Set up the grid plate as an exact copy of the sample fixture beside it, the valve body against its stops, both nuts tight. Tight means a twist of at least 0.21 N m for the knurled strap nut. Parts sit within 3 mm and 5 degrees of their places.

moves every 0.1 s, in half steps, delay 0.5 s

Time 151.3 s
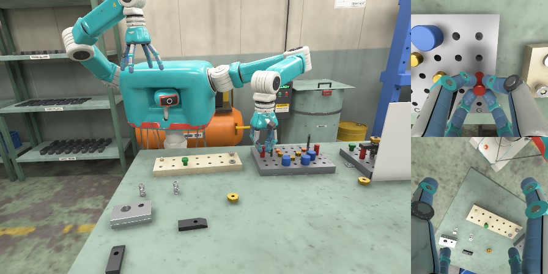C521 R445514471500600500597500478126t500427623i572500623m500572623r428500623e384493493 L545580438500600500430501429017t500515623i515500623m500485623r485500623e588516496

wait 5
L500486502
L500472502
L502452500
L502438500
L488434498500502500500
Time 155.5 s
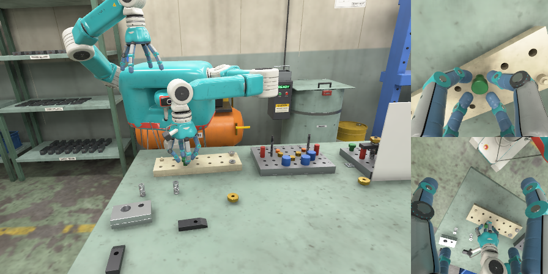C521 R445514471500600500597500478126t500427623i572500623m500572623r428500623e385493493 L481583430500600500406500466030t500522623i522500623m500478623r478500623e548529457

Lt500495500i495500500m500504500r505500500
Lt500495500i495500500m500505500r505500500
Lt500495500i495500500r505500500
Lt500498500i494500500m500505500r505500500
Lt500496498i494500497m500505498r505500498
Lt500490494i485500491m500514492r513500492
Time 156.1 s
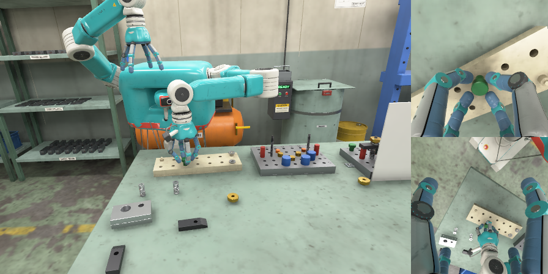C521 R445514471500600500597500478126t500427623i572500623m500572623r428500623e385493493 L481583430501600500406500466023t500518623i518500623m500481623r481500623e548529457

Lt500484491i478500486m500521487r521500487
Lt500484490i477500485m500522486r522500486
Li478500486m500521487r521500487
Lt500485491i478500487
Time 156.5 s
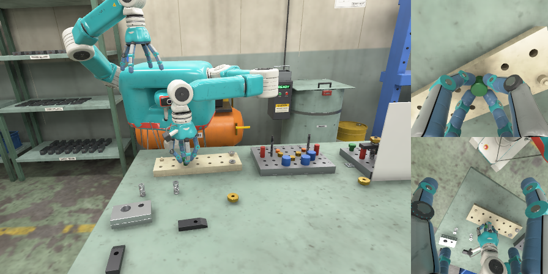C521 R445514471500600500597500478126t500427623i572500623m500572623r428500623e385493493 L481583430500600500406500466018t500516624i516500624m500484624r484500624e548529457

hold
L500492502
L502482502
L502474502
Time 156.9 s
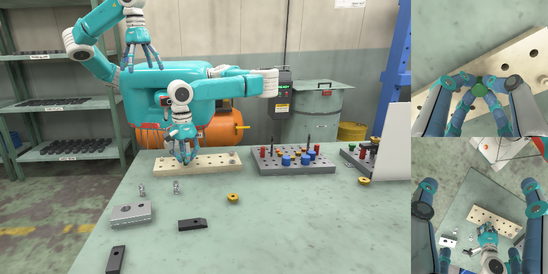C521 R445514471500600500597500478126t500427623i572500623m500572623r428500623e385493493 L481583430501600500406500466016t500514623i514500623m500485622r485500622e548529457

L500470502
L500462500
L500452502e496472502
L500440504
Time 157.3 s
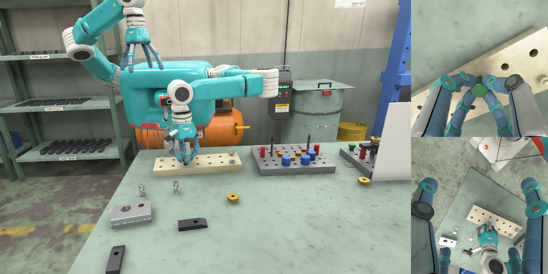C521 R445514471500600500597500478126t500427623i572500623m500572623r428500623e385493493 L481582430501600500406500466016t500514623i514500623m500485622r485500622e548529457

L504430504
L518432506500498500500
L540442512500494500500
L564462522500490500500
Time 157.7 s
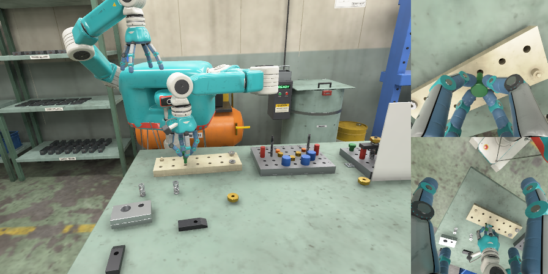C521 R445514471500600500597500478126t500427623i572500623m500572623r428500623e385493493 L481574429500600500406500466015t500514623i514500623m500485622r485500622e548524458

L580480532500488500500
L590488536502486500500
L594490536502486500500
L594490534500486500500
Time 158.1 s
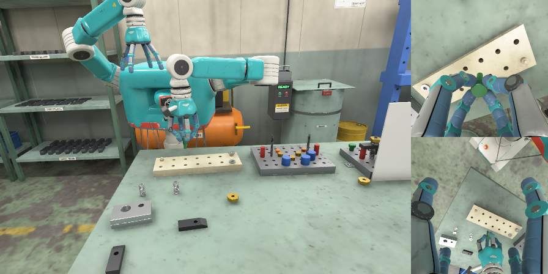C521 R445514471500600500597500478126t500427623i572500623m500572623r428500623e385493493 L485560431500600500407500464015t500514623i514500623m500485622r485500622e551518460

L594492534500486500500
L592492536500486500500
L592492536500486500500
L590494534502486500500
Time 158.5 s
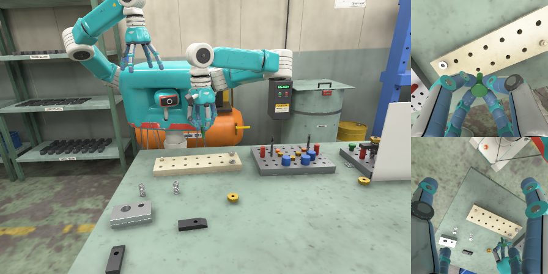C521 R445514471500600500597500478126t500427623i572500623m500572623r428500623e385493493 L502558437500600500410500456015t500514623i514500623m500485622r485500622e568516471

L590494534500486498500
L580496530500488498500
L566500526500488500500
L548512518
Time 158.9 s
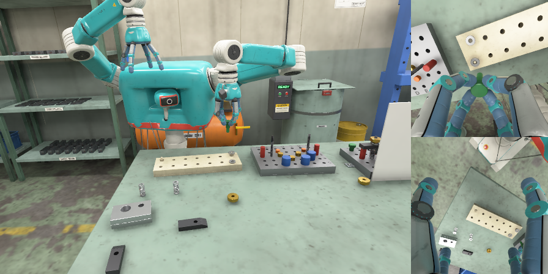C521 R445514471500600500597500478126t500427623i572500623m500572623r428500623e385493493 L522557444500600500415500447015t500514623i514500623m500485622r485500622e582513488

L528526510
L512540504
L504548502
L500548502500498500500
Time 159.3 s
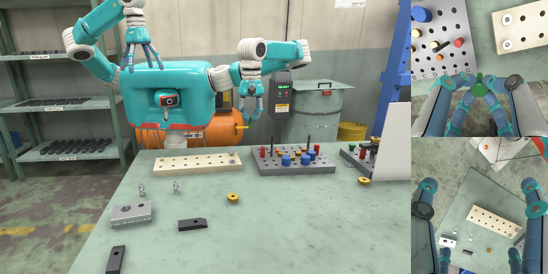C521 R445514471500600500597500478126t500427623i572500623m500572623r428500623e385493493 L540557451500600500421500439015t500514623i514500623m500485622r485500622e590510505

L498548502
L498542502500500500500
L500534500
L500520500
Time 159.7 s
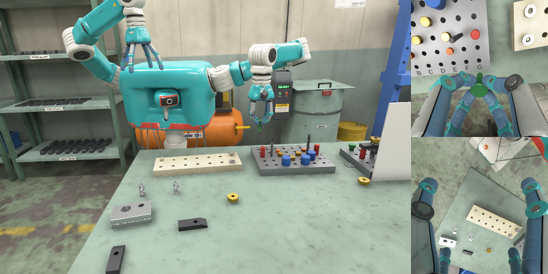C521 R445514471500600500597500478126t500427623i572500623m500572623r428500623e385493493 L545564453500600500422500437015t500514623i514500623m500485622r485500622e591510509

L500506502
L500498502
hold
hold
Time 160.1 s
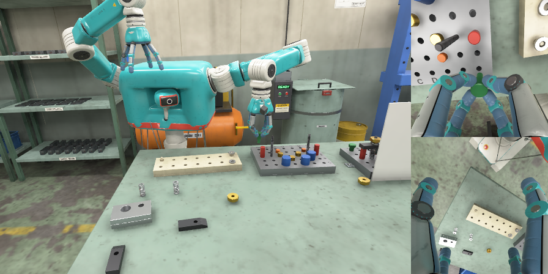C521 R445514471500600500597500478126t500427623i572500623m500572623r428500623e385493493 L545574453500600500423500437015t500514623i514500623m500485622r485500622e591511508

hold
L500500502
L502504504
L502506502
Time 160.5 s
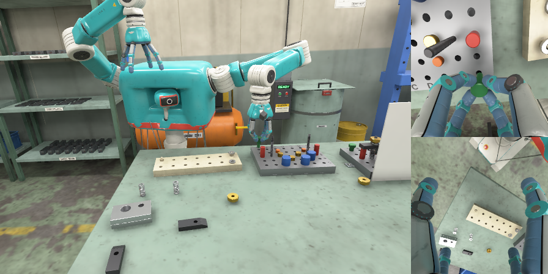C521 R445514471500600500597500478126t500427623i572500623m500572623r428500623e385493493 L545577453500600500423500437015t500514623i514500623m500485622r485500622e591511508

L502504500
hold
L500498502
hold
hold
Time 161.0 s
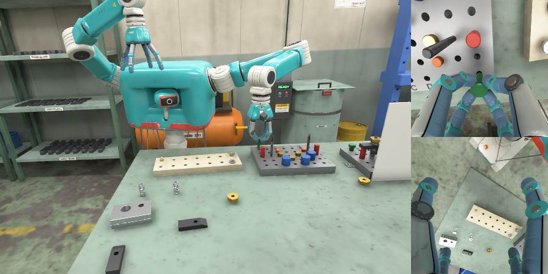C521 R445514471500600500597500478126t500427623i572500623m500572623r428500623e385493493 L545578453500600500423500437015t500514623i514500623m500485622r485500622e591511508

L500498500
L502500500
L502500502
L502500502
L500500502
hold
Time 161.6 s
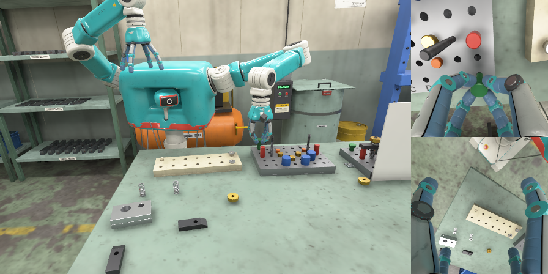C521 R445514471500600500597500478126t500427623i572500623m500572623r428500623e385493493 L545579453500600500423500437015t500514623i514500623m500485622r485500622e591512507

Lt500485492i478501486r520501488
hold
hold
L500500500
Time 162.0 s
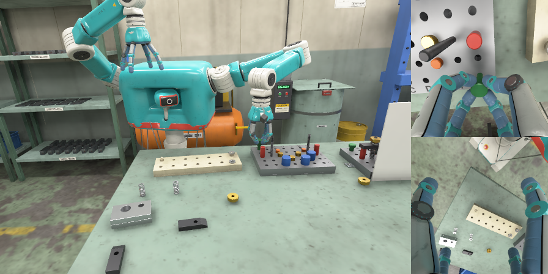C521 R445514471500600500597500478126t500427623i572500623m500572623r428500623e385493493 L546579453500600500423500437015t500514623i514500623m500485622r485500622e591512507

L500506500
L500508502
L500508502
L500508502
L500506500i478501487r520501489
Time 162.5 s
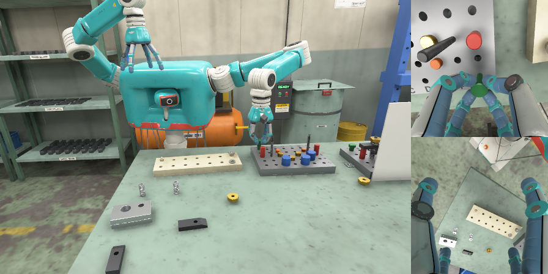C521 R445514471500600500597500478126t500427623i572500623m500572623r428500623e385493493 L545580453500600500423500437015t500514623i514500623m500485622r485500622e591512507

Li478501487r520501489
Li478501487r520501489
Li478501487r520501488
Li478501487r520501488
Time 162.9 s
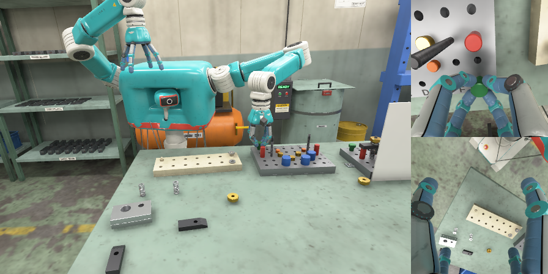C521 R445514471500600500597500478126t500427623i572500623m500572623r428500623e385493493 L545582453500600500423500437015t500514623i514500623m500485622r485500622e591512507

Lt500489494i483501490m500516491r516501491
Lt500496498i494500497m500506497r506500497
Lt500501500i501500500m500499500r499500500
Lt500502500i502500500m500498500r498500500
Lt500503500i503500500m500497500r497500500
Lt500504500i504500500m500496500r496500500
Lt500504500i505500500m500496500r495500500
Lt500503500r497500500
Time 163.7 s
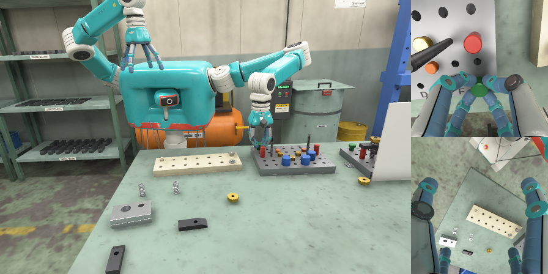C521 R445514471500600500597500478126t500427623i572500623m500572623r428500623e385493493 L545583453500600500423500437018t500515623i516500623m500484622r484500623e591512507

Lt500502500i502500500
hold
hold
Lm500500501
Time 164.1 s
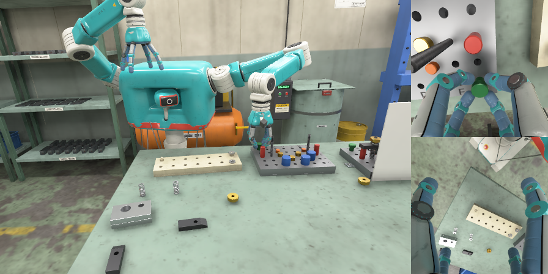C521 R445514471500600500597500478126t500427623i572500623m500572623r428500623e385493493 L545583453500600500423500437026t500520623i519500623m500480623r480500623e591513507

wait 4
L500488502
L500478502
L500464502
L500452500
L502440500
L502434500
L500442500
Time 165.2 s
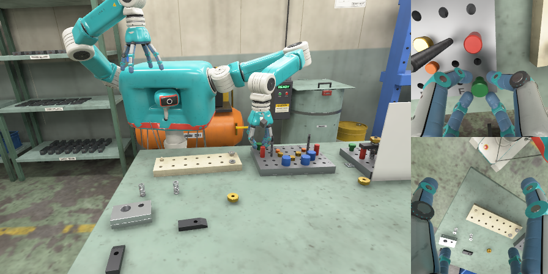C521 R445514471500600500597500478126t500427623i572500623m500572623r428500623e385493493 L545582453500600500423500437029t500522623i521500623m500479624r479500623e591512507

L500450500
L500464502
L500474502
L500486502
